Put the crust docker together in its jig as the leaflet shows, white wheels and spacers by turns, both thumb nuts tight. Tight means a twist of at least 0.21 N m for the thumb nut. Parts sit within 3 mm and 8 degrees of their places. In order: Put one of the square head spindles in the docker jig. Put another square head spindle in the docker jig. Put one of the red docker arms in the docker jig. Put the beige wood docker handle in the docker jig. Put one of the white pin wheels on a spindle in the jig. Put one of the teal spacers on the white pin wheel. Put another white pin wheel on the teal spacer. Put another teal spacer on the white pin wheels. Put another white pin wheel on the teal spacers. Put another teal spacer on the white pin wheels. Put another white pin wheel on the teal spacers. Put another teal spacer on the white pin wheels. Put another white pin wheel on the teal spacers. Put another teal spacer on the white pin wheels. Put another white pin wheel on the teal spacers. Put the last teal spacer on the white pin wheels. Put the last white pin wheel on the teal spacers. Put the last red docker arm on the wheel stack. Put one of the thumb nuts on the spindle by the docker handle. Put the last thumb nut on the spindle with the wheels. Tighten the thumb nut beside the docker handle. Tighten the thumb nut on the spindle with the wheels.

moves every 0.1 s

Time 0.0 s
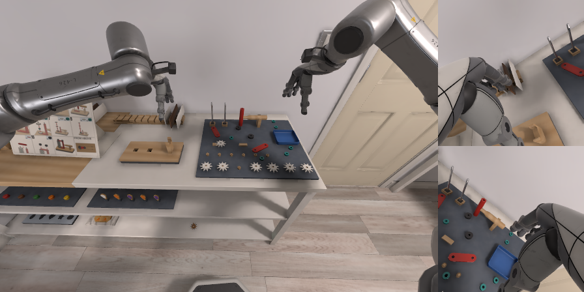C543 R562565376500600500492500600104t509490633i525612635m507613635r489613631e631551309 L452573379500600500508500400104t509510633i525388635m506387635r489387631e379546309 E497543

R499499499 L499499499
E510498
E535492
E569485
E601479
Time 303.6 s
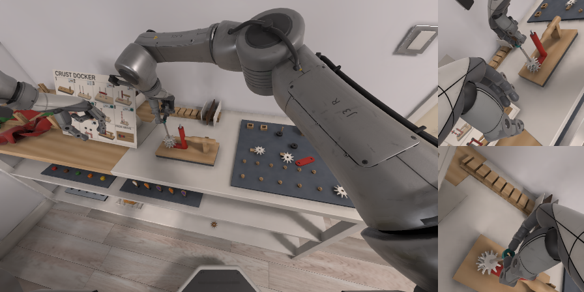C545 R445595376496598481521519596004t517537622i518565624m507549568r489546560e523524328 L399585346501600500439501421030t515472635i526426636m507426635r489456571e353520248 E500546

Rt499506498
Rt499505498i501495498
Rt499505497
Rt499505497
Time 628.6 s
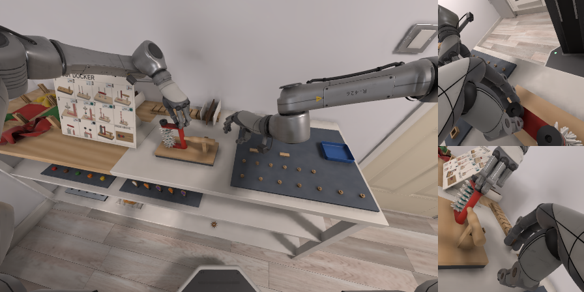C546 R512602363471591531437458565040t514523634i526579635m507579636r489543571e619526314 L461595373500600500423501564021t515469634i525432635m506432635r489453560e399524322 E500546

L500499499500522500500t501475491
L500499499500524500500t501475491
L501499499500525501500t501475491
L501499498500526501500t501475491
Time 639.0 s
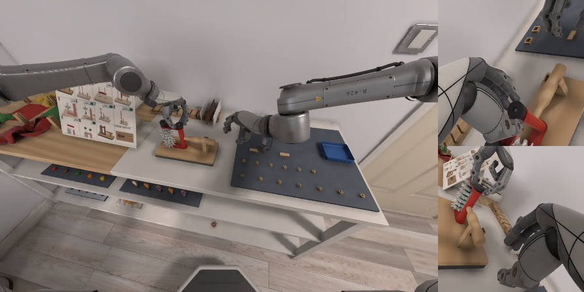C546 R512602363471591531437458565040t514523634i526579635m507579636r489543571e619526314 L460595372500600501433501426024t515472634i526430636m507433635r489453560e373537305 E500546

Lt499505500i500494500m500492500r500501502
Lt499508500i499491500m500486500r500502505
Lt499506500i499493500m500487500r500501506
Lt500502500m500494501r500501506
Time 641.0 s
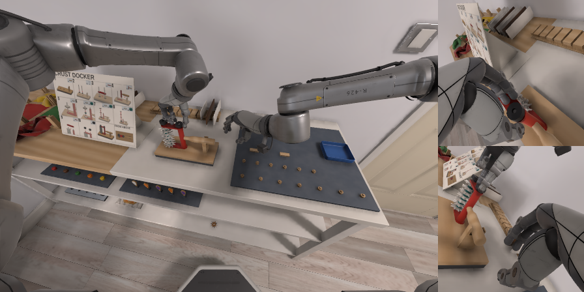C546 R512602363471591531437458565040t514523634i526579635m507579636r489543571e618526314 L461594372501600500592499461040t514477634i525422636m507421636r489457571e407523326 E500546

L500498499499449501500e551471507
L500498499500450501500e546480506
L500498500500450501500e539490505
L499499500500450500500e529500506
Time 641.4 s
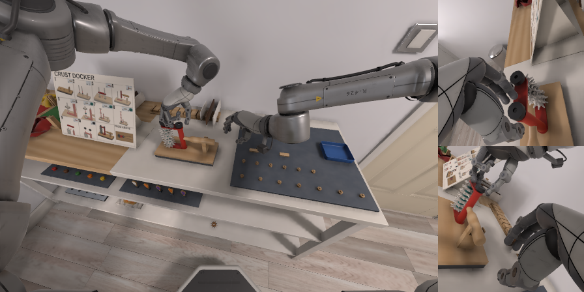C546 R512602363471591531437458565040t514523634i526579635m507579636r489543571e618526314 L461594373499600501594500533040t514477634i525422636m507421636r489457571e424513328 E500546

L499500500500450499500
L499501499500450499500
L499502499499455499500
L499502499499461499500e496519505
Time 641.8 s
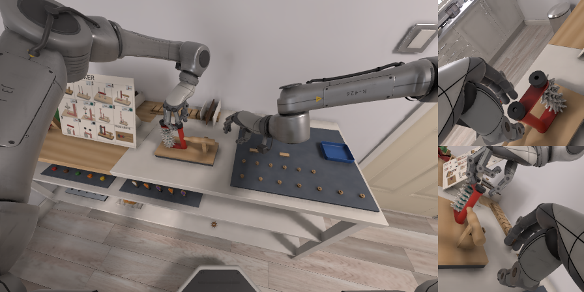C546 R512602363471591531437458565040t514523634i526579635m507579636r489543571e618526314 L461594373500600500553500585040t514477634i525422636m507421636r489457571e427520331 E500546

L499502499499470499500
L499501499500478499500
L499501499500487499500
hold
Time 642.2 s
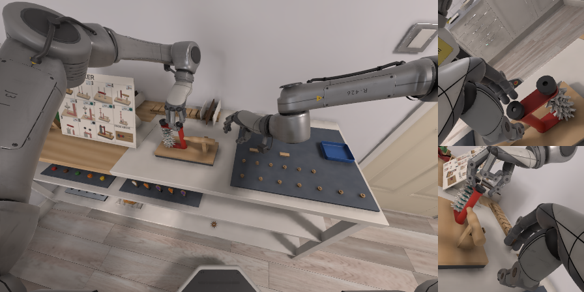C546 R512602363471591531437458565040t514523634i526579635m507579636r489543571e619526314 L461595373500600500527500596040t514477634i525422636m507421636r489457571e424523331 E500546

L499499498500499500500
hold
hold
L500500499
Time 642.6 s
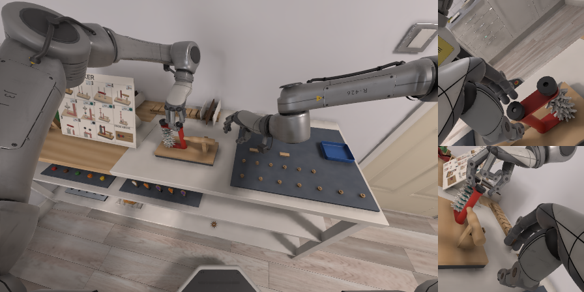C546 R512602363471591531437458565040t514523634i526579635m507579636r489543571e618526314 L461595373500600500527500596040t514477634i525422636m507421636r489457571e424523331 E500546

hold
hold
hold
L499500498t500498501i500503500m500503500
Lt501496501i500506500m500506500
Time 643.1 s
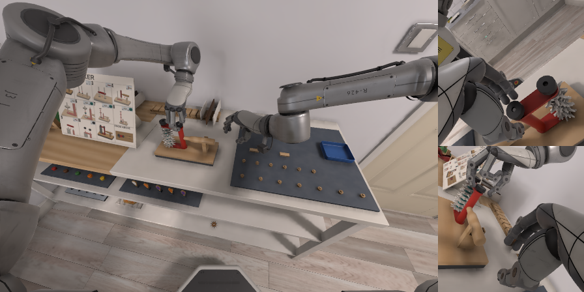C546 R512602363471591531437458565040t514523634i526579635m507579636r489543571e618526314 L461595373500600500527500596038t514477634i525423636m507422636r489457571e424523331 E500546

Lt501495500
Lt501494500i500506500m500506500
Lt501494500i500506500m500506500
Li500506500m500506500
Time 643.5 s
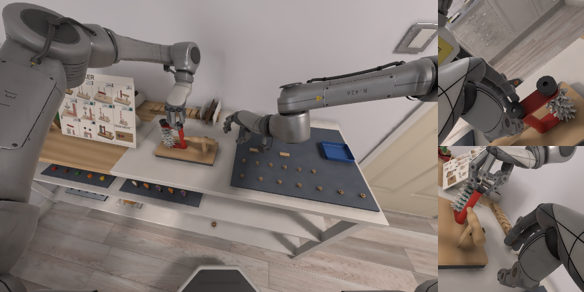C546 R512602363471591531437458565040t514523634i526579635m507579636r489543571e618526314 L461595373500600500527500596025t515471635i526429636m507430636r489457571e424523331 E500546

Lt500500499i500500499m500506500
Lt501492498i500505499m499504499
Lt502480494i499509497m499507496r500500497
Lt503473492i498513497m499510495
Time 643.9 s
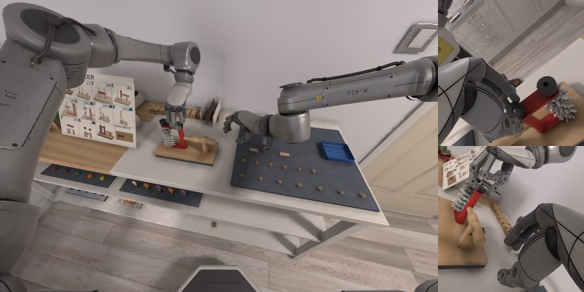C546 R512602363471591531437458565040t514523634i526579635m507579636r489543571e618526314 L461595373500600500527500596022t515470634i526431636m507432635r489456570e424523331 E500546

L499499498500501500500t502478494i498511497m500509496r500500497
L499499498500502500500t502479494r500500497
L499499499500504500500t502480494i498512496r500500497
L500499499500507500500t502479494r500500497
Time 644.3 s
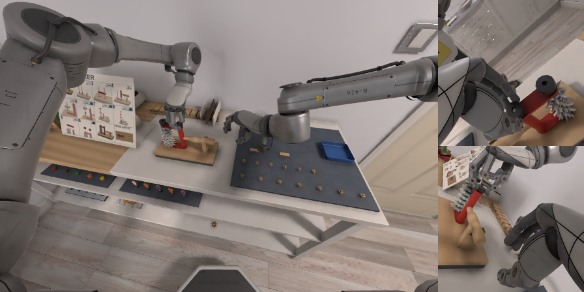C546 R512602363471591531437458565040t514523634i526579635m507579636r489543571e618526314 L461595373500600499531501595022t515469634i526431636m507432635r489456566e424523331 E500546

L500499499500509500500t502479493r500499497
L500499498501511500500t502478493r500499497
L499499498501513500500t502476492i498513496m499510495r500499497
L499499498500514500500t502474491i498515495m499512495
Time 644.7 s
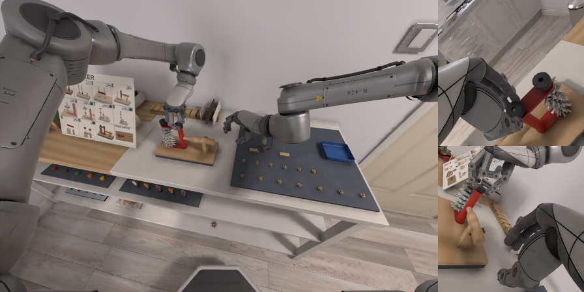C546 R512602363471591531437458565040t514523634i526579635m507579636r489543571e618526314 L461595373500600500547500588021t515469634i526431636m506432635r489455562e425521331 E500546

L499499499500514500500t503472490i498516495r500499498
L499498499500513500500t502472490m500512495
L499498499500514500500t502472490r500498499
L499499498500514500500t502472490i497517494
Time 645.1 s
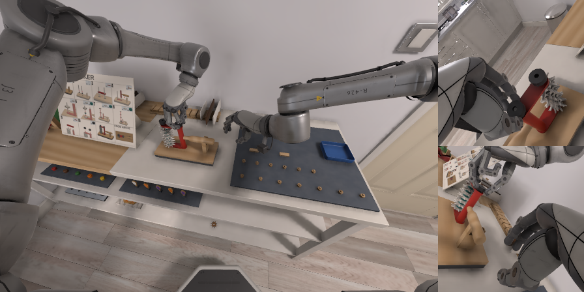C546 R512602363471591531437458565040t514523634i526579635m507579636r489543571e618526314 L461595373500600500561500579019t515468634i527430636m506435635r489454561e427520331 E500546

L499499499500514500500t501477492i497515495m501507497
L499499499500514500500t501480494i497514496m501504498
L499499499500514500500t501477492i497515495m500505498
L498499499501513500500t502474491i497517494m500506497
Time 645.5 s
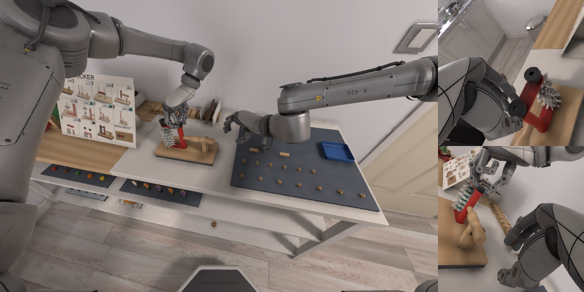C546 R512602363471591531437458565040t514523634i526579635m507579636r489543571e618526314 L461595372500600500577500564019t516468634i525430636m506436634r489453560e428517330 E500546

L498499499501513500500t502472490i498519494
L499499499500512500500t502472490
L499499499500510500500t502472490
L498500500500507500500t502475490m499506497
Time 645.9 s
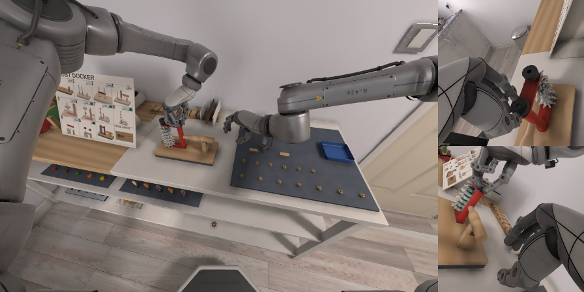C545 R512602363471591531437458565040t514523634i526579635m507579636r489543571e618526314 L461595373500600500585500552009t517462633i527432636m507441631r489453560e428515330 E500546

L497501500500504500500t502476491m499506498
L497502500500502500500t500486495
Lt499492497
Lt498500501i499505499m501499502
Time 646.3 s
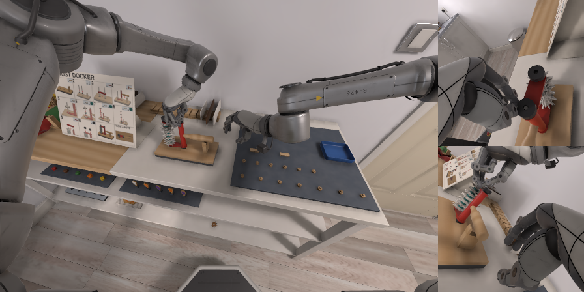C546 R512602363471591531437458565040t514523634i526579635m507579636r489543571e618526314 L461595372500600500587500548000t520446628i525441633m506447630r489453560e428515329 E500546

L500499499t497515507i501494502m501492506r500503511
Lt498512506m501496505
Lt498509505m500499503
Lt499505504m500503501
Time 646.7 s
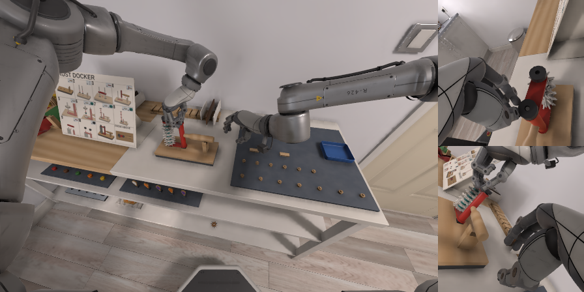C545 R512602363471591531437458565040t514523634i526579635m507579636r489543571e618526314 L461595373500600500587500549000t518453633i526435635m507443635r489456571e428515329 E500546

Lt500501502m500503500
Lt499500500i499502500m500502499
Lt501489495i498509498m499508496r500500498
Lt502479490i498514496m499513493r500500497
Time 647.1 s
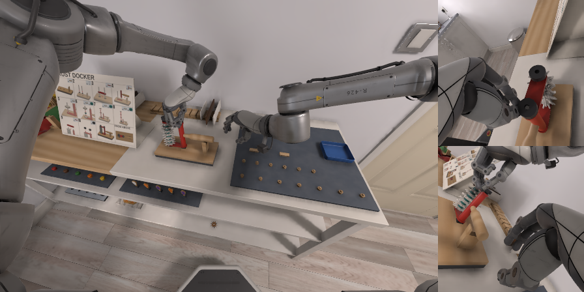C546 R512602363471591531437458565040t514523634i526579635m507579636r489543571e618526314 L461595373500600500587500548000t519450633i525439635m506446634r489456570e428515329 E500546

Lt502477489i498513495m499514493r500500497
Lt502478489r500500497
Lt501483491m499507496r500500497
Lt500490495i498509497m500501500r500500497
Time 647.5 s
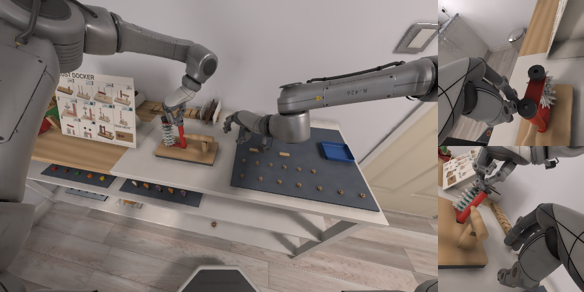C546 R512602363471591531437458565040t514523634i526579635m507579636r489543571e618526314 L461595373500600500587500549000t520443630i526439635m506456629r489456566e428515329 E500546

Lt499497499i499506498m501496502r500500497
Lt499500500i499505498m501495503r500499497
Lt499499500r500499497
Lt499499500r500499497
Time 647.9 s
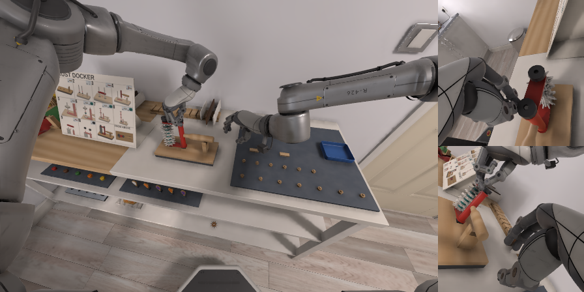C546 R512602363471591531437458565040t514523634i526579635m507579636r489543571e618526314 L461595373500600500587500549000t520444631i526439635m506454631r489455563e428515329 E500546

Lt499498499
Lt499498499r500499498
Lt499498499m500498501
Lt499497499i498506498r500499499
Lt499497499m500499501
Lt499497498
Lt499496498i499507498
Lt500493497i498509497m500500499
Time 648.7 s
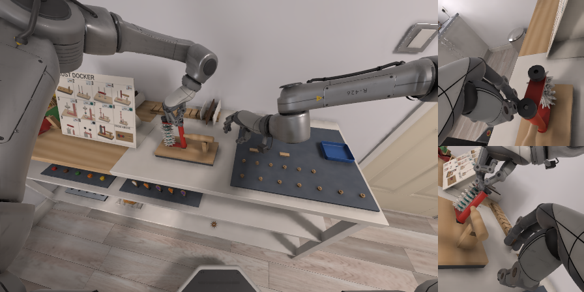C546 R512602363471591531437458565040t514523634i526579635m507579636r489543571e618526314 L461595373500600500587500549000t520444630i526439635m506454631r489454560e428515329 E500546

Lt500491496i498510497m500501499
Lt500488494i498511496m500502499
Lt501487493i498512495m500503499
Lt501487493
Lt500487493i496512495
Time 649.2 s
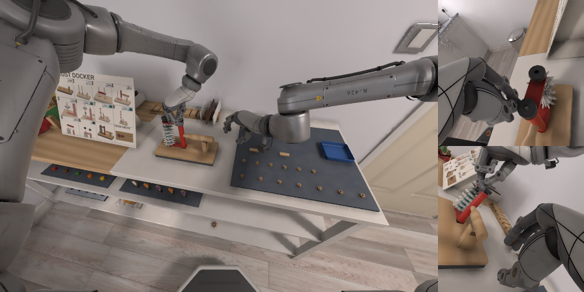C546 R512602363471591531437458565040t514523634i526579635m507579636r489543571e618526314 L461595373500600500587500549000t520442629i527440635m506456630r489454560e428515329 E500546

Lt500489494
Lt499495498i498509497m500498501
Lt499500501i499506498m500494503
Lt499500501
Lt499500500m500498502
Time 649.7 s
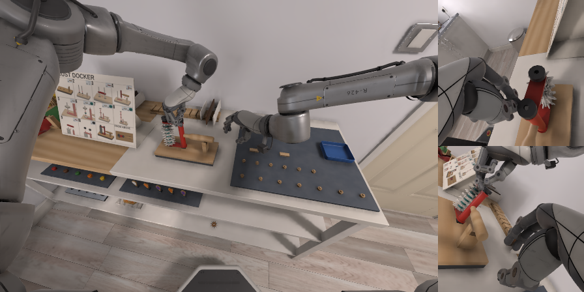C546 R512602363471591531437458565040t514523634i526579635m507579636r489543571e618526314 L461595373500600500587500549000t520442631i526439635m506452632r489454560e428515329 E500546

Lt499499499
Lt499499499m500499500
Lt499499500m500499500
Lt499499500
Lt499499499
Lt499499499
Lt499499499
Lt499499500
Lt499499500
Lt499498500
Lt499498499
Lt499499499
Lt499499499
Lt499499500m500501500
Lt499498500m500499500
Lt499498500
Lt499498499
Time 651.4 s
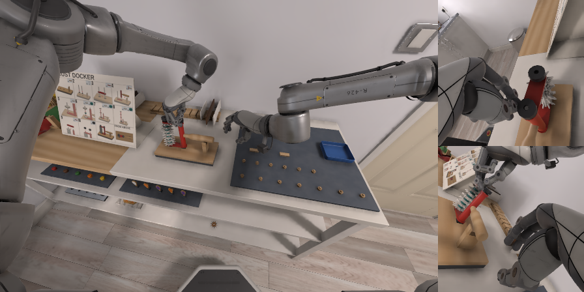C546 R512602363471591531437458565040t514523634i526579635m507579636r489543571e618526314 L461595373500600500587500549000t520443630i526439635m506452632r489454560e428515329 E500546

Lt499499499
Lt499499499
Lt499499499m500501500
Lt499498500m500500501
Lt499498500
Lt499498499m500501500
Lt499498499m500499500
Lt499498499
Lt499498499m500501500
Lt499498499m500501500
Lt499498499m500499500
Lt499498499m500501500
Lt499498499i498507498m500499500
Lt499497499m500501500
Lt499497499
Lt499496498
Lt499495498i498508497m500500499
Lt500495498m500502499
Lt500495498
Lt500494498
Lt500494497
Lt500494497i498509496
Lt500494497
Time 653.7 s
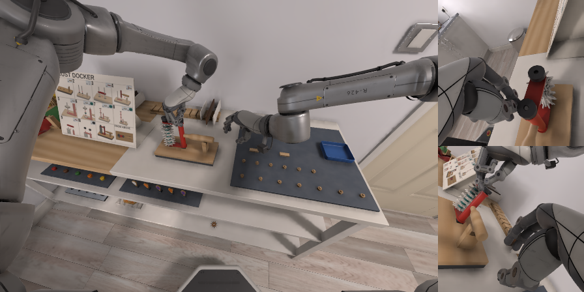C546 R512602363471591531437458565040t514523634i526579635m507579636r489543571e618526314 L461595373500600500587500549000t520443631i526440635m506454632r489454560e428515329 E500546

Lt500494498i498509497
Lt500494497
Lt499498499i498507498m500500501
Lt499502500i498506498m500496501
Lt499502501i498505498
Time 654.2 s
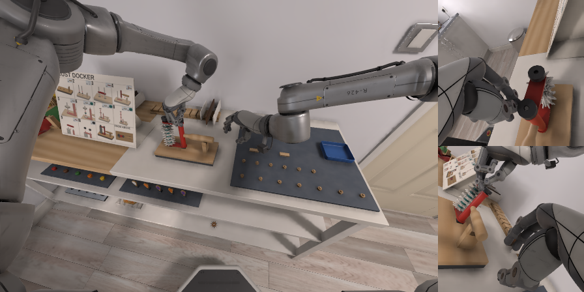C546 R512602363471591531437458565040t514523634i526579635m507579636r489543571e618526314 L461595373500600500587500549000t520443631i526440636m506454632r489454560e428515329 E500546

Lt499497499i498507497m500500499r500500501
Lt499497499m500499500
Lt499497498
Lt499497498m500499500
Lt499496498r500500499
